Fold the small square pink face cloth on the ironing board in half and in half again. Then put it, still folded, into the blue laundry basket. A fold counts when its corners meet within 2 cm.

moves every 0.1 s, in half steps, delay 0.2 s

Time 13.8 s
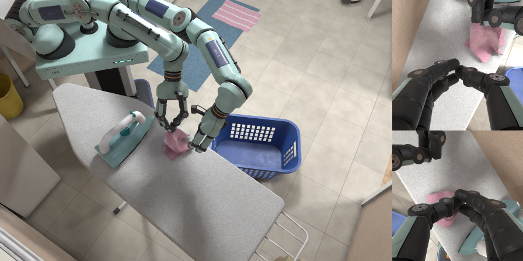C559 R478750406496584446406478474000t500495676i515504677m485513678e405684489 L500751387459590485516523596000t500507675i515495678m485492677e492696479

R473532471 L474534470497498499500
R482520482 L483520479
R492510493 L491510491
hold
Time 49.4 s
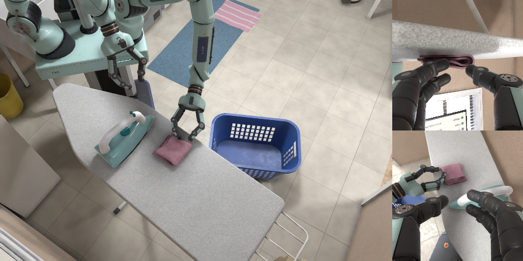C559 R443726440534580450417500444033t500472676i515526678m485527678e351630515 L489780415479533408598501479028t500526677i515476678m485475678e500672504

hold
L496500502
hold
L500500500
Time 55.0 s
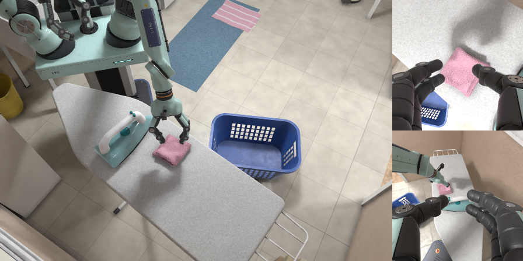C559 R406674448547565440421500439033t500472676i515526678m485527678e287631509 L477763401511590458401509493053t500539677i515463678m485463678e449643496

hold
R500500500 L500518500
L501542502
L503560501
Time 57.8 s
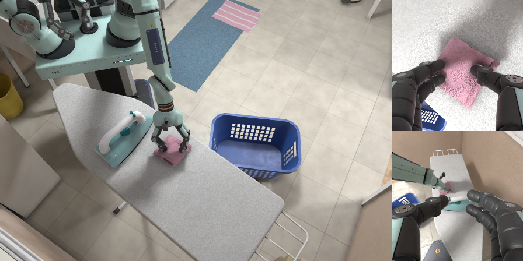C559 R406674448547565440421500439033t500472676i515526678m485527678e287631509 L477781401511590457401510496046t500535677i515469678m485465679e453651487

L501504502501504497500t500494499i500505500m500506499
L501504502501506497500t500494499i500505500m500507499
Lt500494499i500505500m500507499
L501506502501504497500t500495500i500505500
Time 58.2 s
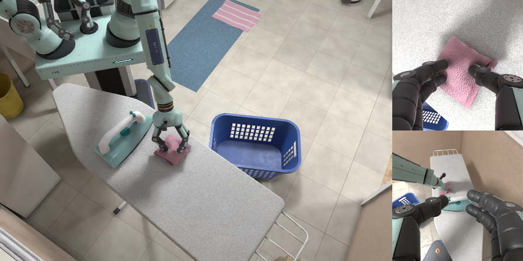C559 R406674448547565440421500439033t500472676i515526678m485527678e287631509 L477781401511590457401512498037t500531677i515475678m485468679e452651487

L500506500501506497500t500495500i500505500m500506500
L500504500501508497500t500495500i500505500m500506500
L503504501501508497500t500495500i500505500
L503506501502508495500t500494500i500506500m500507500
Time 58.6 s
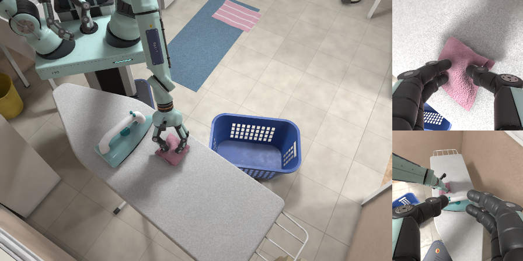C559 R406674448547565440421500439033t500472676i515526678m485527678e287631509 L477781401511590457401513502028t500526677i515480678m485471679e453651487

L500506500502508495500t500494500i500506500
L500506500502508495500t500494499i500506499m500507499
L503506501502510495500t500499499i500506499m500508499
L503506501502512495500i500506499m500508499
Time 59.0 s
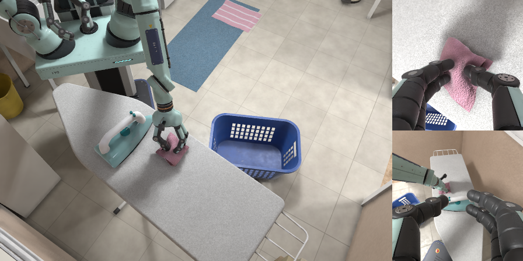C559 R406674448547565440421500439033t500472676i515526678m485527678e287631509 L477781401511590457402516508019t500522677i515486679m485475679e453651487

L503506501502512495500i500506500m500507499
L501506502501514493500i500505500m500507499
L499506503503516492500t500500501i500506499m500507499
L499506503504512494500i500507499
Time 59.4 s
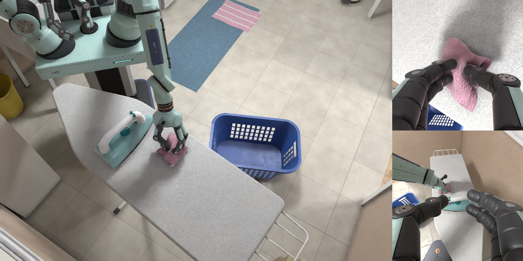C559 R406674448547565440421500439033t500472676i515526678m485527678e287631509 L477781401511590457403520517015t500523676i515490679m485481679e454651487

Lm500507499
hold
Lm500507500
Lt500497499m500503499
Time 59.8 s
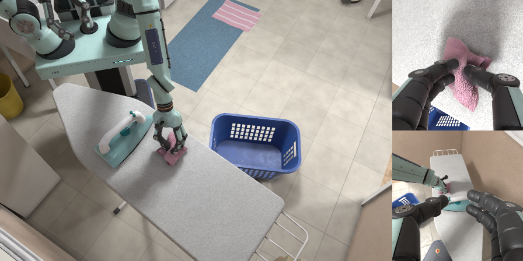C559 R406674448547565440421500439033t500472676i515526678m485527678e287631509 L477781401511590457405523523011t500523677i515494679m485484679e454651487

L500508504502502499500t500491497i500509496m500508497
Lt500483494i500514494m500513494
Lt500478491i500519491m500518492
hold
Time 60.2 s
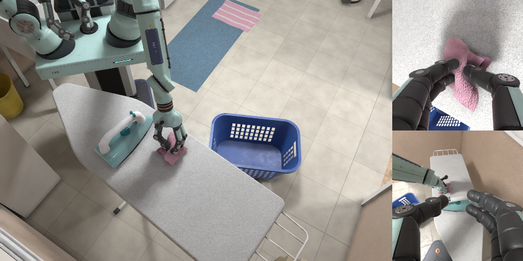C559 R406674448547565440421500439033t500472676i515526678m485527678e287631509 L477781401511590457406523524009t500522677i515495679m485485679e454651487

hold
L503492501500500500500
L504484503
L503476505
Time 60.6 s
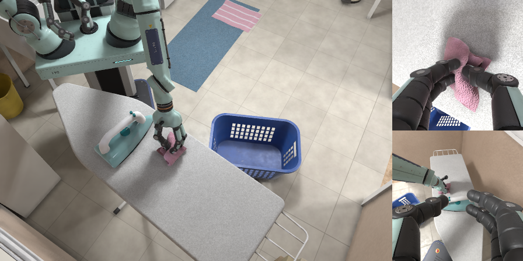C559 R406674448547565440421500439033t500472676i515526678m485527678e287631509 L477781401511590457406523524005t500520676i515496678m485487678e454651487

L502468504
R500500500499500498500 L503462501
L504464503
L504466503
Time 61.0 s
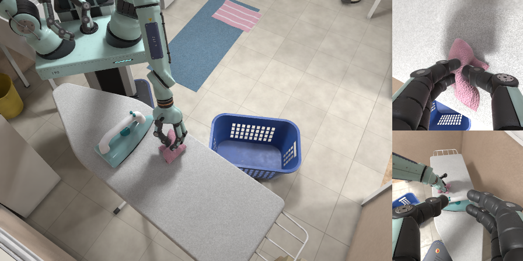C559 R406674448547565440421500439033t500472676i515526678m485527678e287631509 L477775402511590457406523524005t500519676i515497678m485488678e454649491

L501470502
L501482502
L500494500
hold
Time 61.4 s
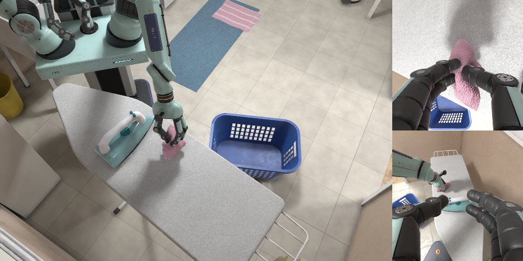C559 R406674448547564440421501439033t500472676i515526678m485527678e286631509 L478768403511590457406523524005t500519676i515497678m485488678e453645495

hold
hold
L511494513500498500500
L521488525502494499500
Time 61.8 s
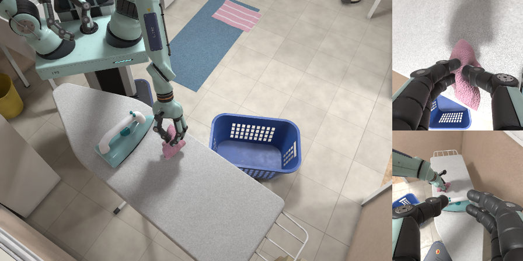C559 R406674448547564440421501439033t500472676i515526678m485527678e286631509 L478768403511590457406523524005t500519676i515497678m485488678e453645495

L532480542503492501500
L540478554502490504500
L553482568504488503500
L559490576504486503500
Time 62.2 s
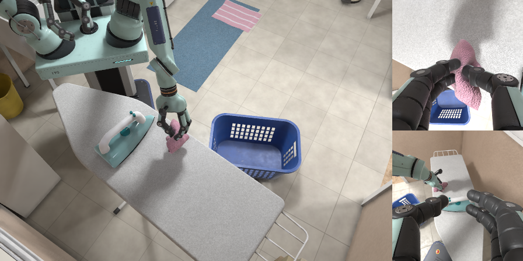C559 R406674448547564440421501439033t500472676i515526678m485527678e286631509 L483765409512590459405522520004t500519676i515497678m485488678e454643499

L565496584504484503500
L571502588504482503500
L575510590506482504500
L575518590506482504500
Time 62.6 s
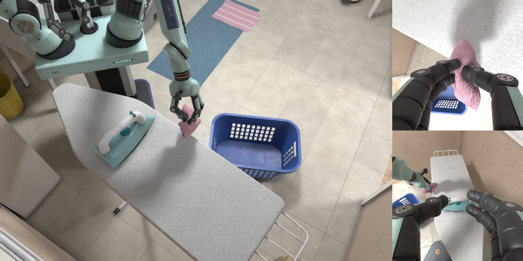C559 R406674448547564440421501439033t500472676i515526678m485527678e286631509 L496763427514591462402519510004t500519676i515497678m485488678e459638511

L576532583504482503500
L576546579503480501500
R500500500 L572558565503480501500
L566566554503482501500
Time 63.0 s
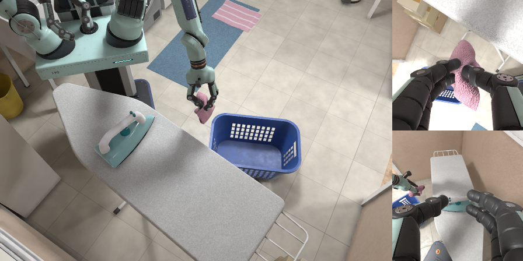C559 R406674448547564440421501439033t500472676i515526678m485527678e286631509 L512768446517593466401517497004t500519676i515497678m485488678e467638519

L568574549503482501500
L571582550503482501500e558548472
L574588551503480501500e562556472
L575590550503480501500e570562479
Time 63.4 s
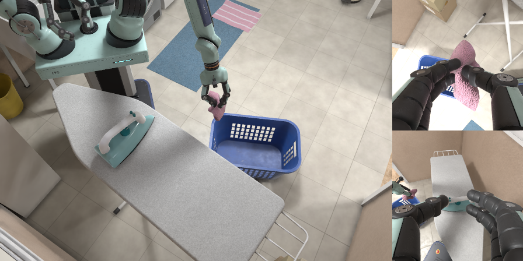C559 R406674448547564440421501439033t500472676i515526678m485527678e286631509 L527783458520593471403516484003t500519676i515497678m485488678e478644517

L574590551503480501500e575566490
L572588547502480499500e574570502
L572586547500480500500e572574507
L572588547500480500500
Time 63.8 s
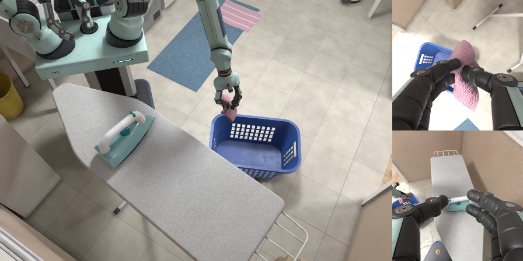C559 R406674448547564440421501439033t500472676i515526678m485527678e286631509 L543803470523594476406515470003t500518676i515497678m485488678e492657513

L575592548502480499500
L573594549503480501500
L570592544500482500500
L566594539500482500500
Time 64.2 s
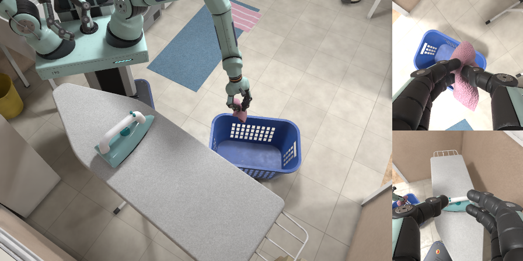C559 R406674448547564440421501439033t500472676i515526678m485527678e286631509 L559823481525595481411515457003t500518676i515497678m485488678e507674514

L560596533502484499500
L553596521501486497500
L546596518499488498500
L545598514499490498500
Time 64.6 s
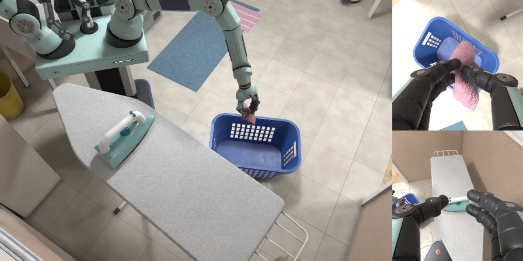C559 R406674448547564440421501439033t500472676i515526678m485527678e286631509 L572844489527595486417515447003t500518676i515497678m485488678e518695515

L544598512501490497500
L542598509501488497500
L537586507499490498500
L528568507499494498500
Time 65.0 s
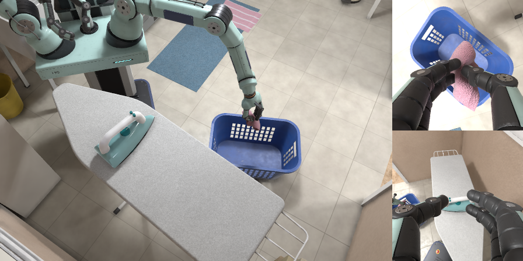C559 R406674448547564440421501439033t500472676i515526678m485527678e286631509 L582865493528595488421516440002t500518675i515497678m485488678e522718514

L520540504501496497500
L508516498
L503500496499498498500
hold
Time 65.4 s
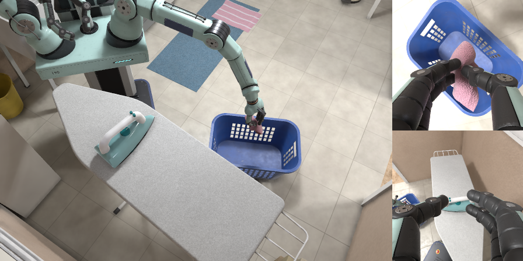C559 R406674448547564440421501439033t500472676i515526678m485527678e286631509 L588878494529595490424516437002t500518675i515497678m485488678e521736513

hold
hold
hold
L498500501
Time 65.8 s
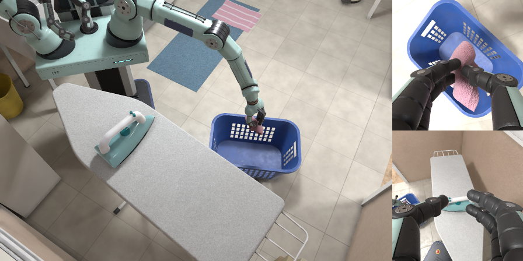C559 R406674448547564440421501439033t500472676i515526678m485527678e286631509 L588878494529595490425516436002t500518675i515497678m485488678e521737513

L498502501
R500506500 L500506500
R500514500e500514500 L500512500e498514496
R500520500e500524500 L500520500e499520498
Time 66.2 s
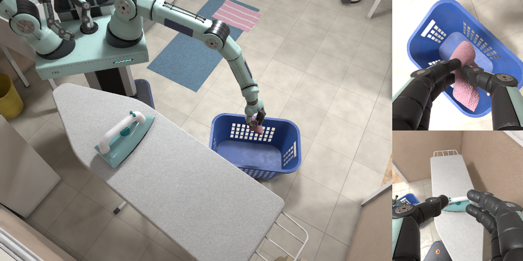C559 R406674448547564440421501439033t500472676i515526678m485527678e286631509 L587878494529595490425516436002t500518675i515497678m485488678e521737513

R500526500e500530500 L500526500e499526498
R498532501e500534500 L500530500e499532498
R498540501e500540500 L500540500e500540500
R499544498e500542500 L499546498e500546500
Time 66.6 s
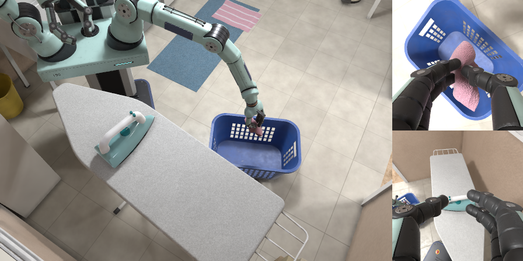C559 R406679448547564440421501439033t500472676i515526678m485527678e286635509 L588883494529595490425516436002t500518675i515497678m485488678e521741513

R500550500e500542500 L500550500e497552499
R500548500e500542500 L500546500e499548498
R500544500e500542500 L500542500e500544500
R500540500e500542500 L500540500e500540500
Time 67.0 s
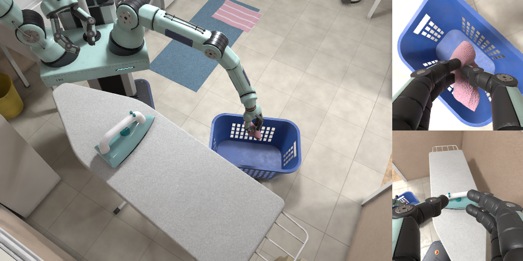C559 R406690448547564440421501439033t500472676i515526678m485527678e286644509 L587894494529595490425516436002t500518675i515497678m485488678e521751513

R500544500e500542500 L500544500e500544500
R500544500e500542500 L500544500e500544500
R500540500e500542500 L500540500e500540500
R498538501e500542500 L500538500e500540500
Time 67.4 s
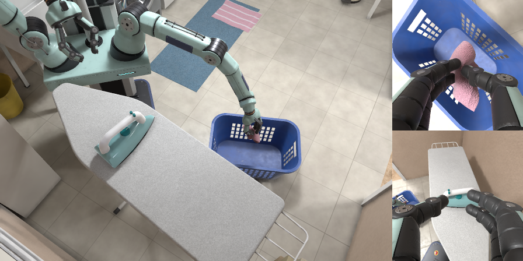C559 R406699448547564440421501439033t500472676i515526678m485527678e286653509 L587903494529595490425516436002t500518675i515497678m485488678e521761513

R498542501e500542500 L500542500e499542498
R500542500e500542500 L500542500e499542498
R499542498e500542500 L500542500e500542500
R500540500e500542500 L500540500e500540500
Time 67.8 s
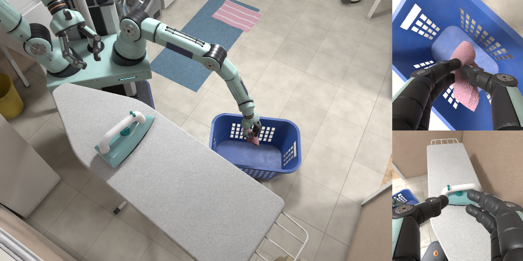C559 R406708448547564440421501439033t500472676i515526678m485527678e286662509 L587913494529595490425516436002t500518675i515497678m485488678e521770513

R500540500e500542500 L500540500e500540500
R500542500e500542500 L500542500e500542500
R500542500e500542500 L500542500e500540500
R500544500e500542500 L498542501e499542498
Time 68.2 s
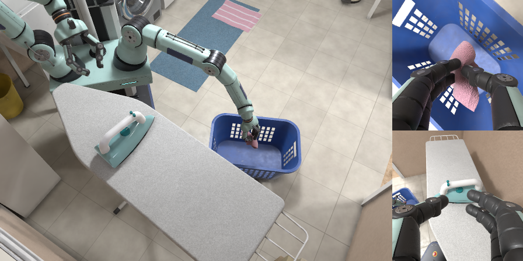C559 R406717448547564440421501439033t500472676i515526678m485527678e286672509 L587922494529595490425516436002t500518675i515497678m485488678e521779513

R500542500e500542500 L500540500e499540498
R498540501e500542500 L500540500e500540500
R498542501e500542500 L500542500e500542500
R500540500e500542500 L500540500e500540500
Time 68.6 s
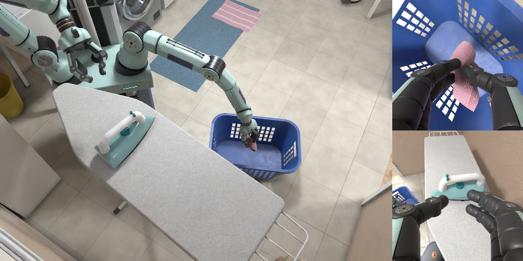C559 R406727448547564440421501439033t500472676i515526678m485527678e286681509 L587931494529595490425516436002t500518675i515497678m485488678e521788513

R500542500e500542500 L500542500e500542500
R500540500e500542500 L500538500e499540498
R500540500e500542500 L500540500e499540498
R500540500e500542500 L500540500e500540500
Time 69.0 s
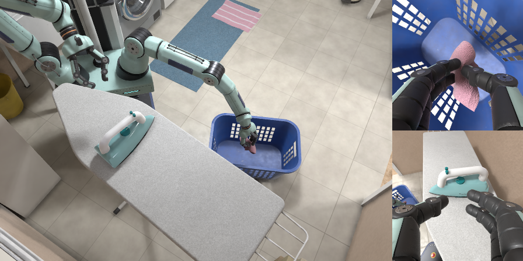C559 R406736448547564440421501439033t500472676i515526678m485527678e286690509 L587940494529595490425516436002t500518675i515497678m485488678e521798513

R500544500e500542500 L500544500e500544500
R500542500e500542500 L500542500e500542500
R499542498e500542500 L500542500e499542498
R498540501e500542500 L500540500e499540498
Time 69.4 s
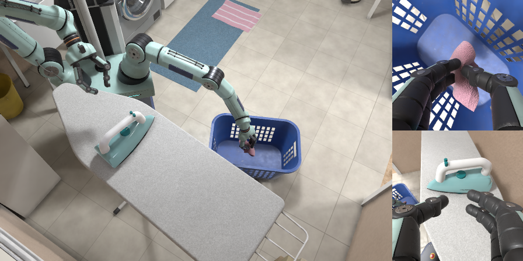C559 R406745448547564440421501439033t500472676i515526678m485527678e286699509 L587949494529595490425516436002t500518675i515497678m485488678e521807513

R498542501e500542500 L500542500e500542500
R500542500e500542500 L500540500e500540500
R500542500e500542500 L500542500e500542500
R500540500e500542500 L500540500e500540500
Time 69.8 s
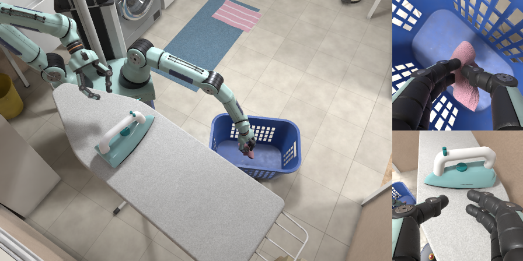C559 R406754448547564440421501439033t500472676i515526678m485527678e286708509 L587958494529595490425516436002t500518675i515497678m485488678e521816513

R500536500e500542500 L500536500e500536500
R500530500e500542500 L500528500e502528499
R500522500e500532500 L500520500e501520497
R500514500e500518500 L500514500e499514498
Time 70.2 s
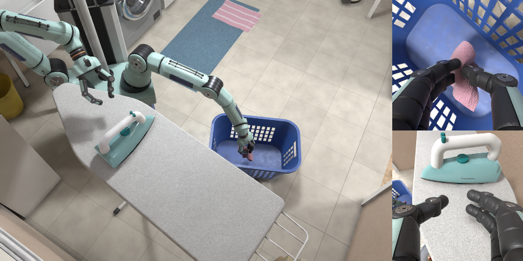C559 R406762448547564440421501439033t500472676i515526678m485527678e286717509 L587967494529595490425516436002t500518675i515497678m485488678e521824513

R498508501 L500508500e499510498
Le500506500
hold
hold
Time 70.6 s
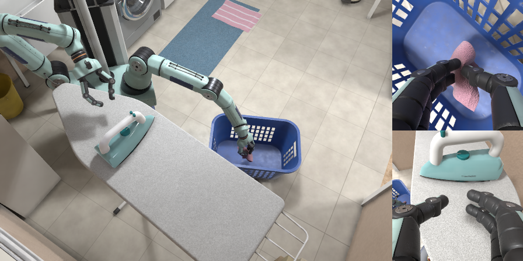C559 R406765448547564440421501439033t500472676i515526678m485527678e286722509 L588969494529595490425516436002t500518675i515497678m485488678e521828513

hold
hold
L498520501
L496540500
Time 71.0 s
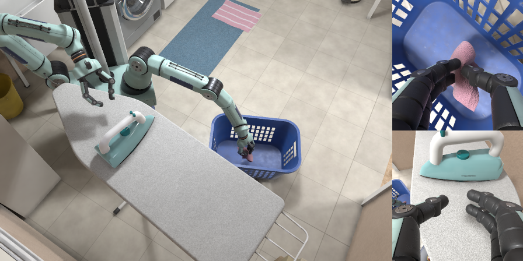C559 R406765448547564440421501439033t500472676i515526678m485527678e286722509 L587969494529595490425516436002t500518675i515497678m485488678e521828513

L494558501
R500500500 L494562501
L495556503
L496544506
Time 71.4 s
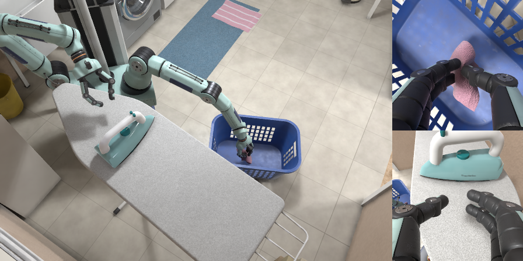C559 R406765448547564440421501439033t500472676i515526678m485527678e286722509 L587978494529595490425516436002t500518675i515497678m485488678e520836513

L498534510
L496530515
L497526517
L499522516
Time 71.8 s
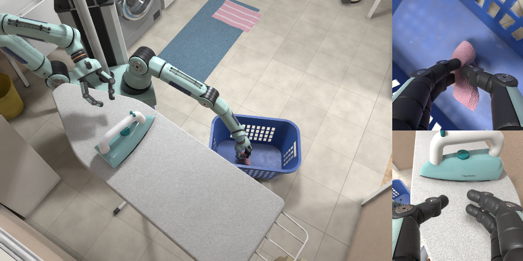C559 R406765448547564440421501439033t500472676i515526678m485527678e286722509 L586988496529595490425516436002t500518675i515497678m485488678e517847514

L496522515
L498520514
L496520511
L496520506
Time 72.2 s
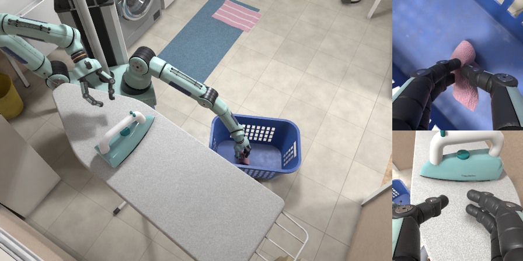C559 R406765448547564440421501439033t500472676i515526678m485527678e286722509 L585993499529595490425516436002t500518675i515497678m485488678e516852517

L499516503
L499514503
hold
hold
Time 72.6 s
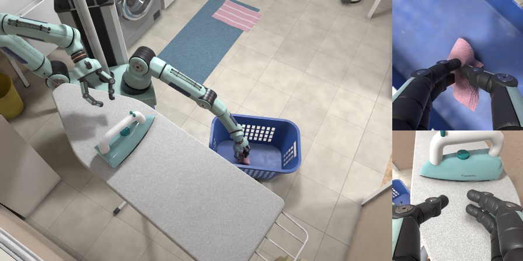C559 R406765448547564440421501439033t500472676i515526678m485527678e286722509 L585997501529595490425516436002t500518675i515497678m485488678e515857519

hold
L500502500
hold
L500498500
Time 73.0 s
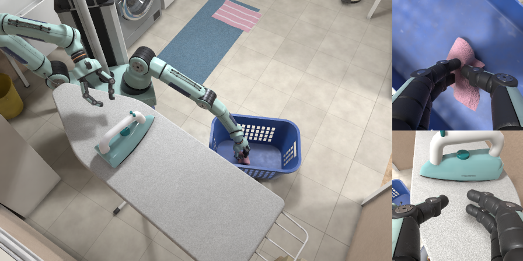C559 R406765448547564440421501439033t500472676i515526678m485527678e286722509 L585997501529595490425516436002t500518675i515497678m485488678e514858519

L498486496
L495472489
L489462481
L484458472
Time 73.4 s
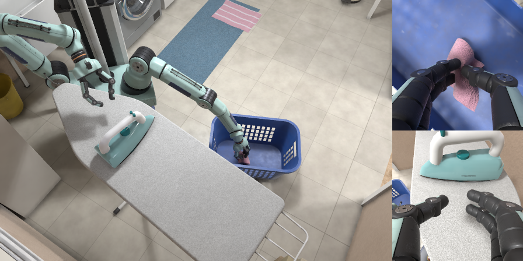C559 R406765448547564440421501439033t500472676i515526678m485527678e286722509 L584995500529595490425516436002t500518675i515497678m485488678e515857519

L480460463
L480468463
L490490478
L502510499
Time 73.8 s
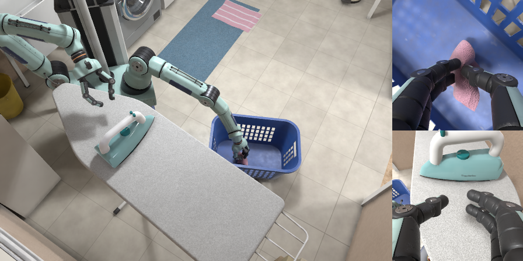C559 R406765448547564440421501439033t500472676i515526678m485527678e286722509 L581987494529595489425516436002t500518675i515497678m485488678e518845514

L511518517
L518512529
L523510533
L523514533
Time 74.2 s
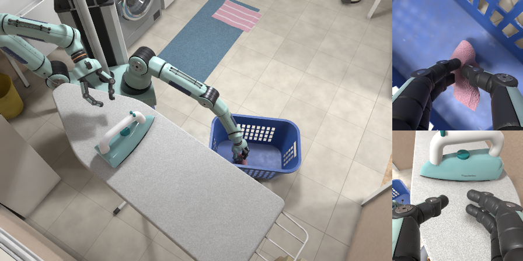C559 R406765448547564440421501439033t500472676i515526678m485527678e286722509 L582988494529595490425516436002t500518675i515497678m485488678e517845513

L521514530
L518514527
L512516521
L511518513
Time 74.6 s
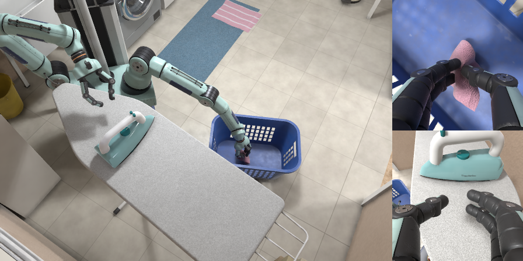C559 R406765448547564440421501439033t500472676i515526678m485527678e286722509 L586991501529595490425516436002t500518675i515497678m485488678e517851518

L503520501
L497520493
L496518491
L496512491
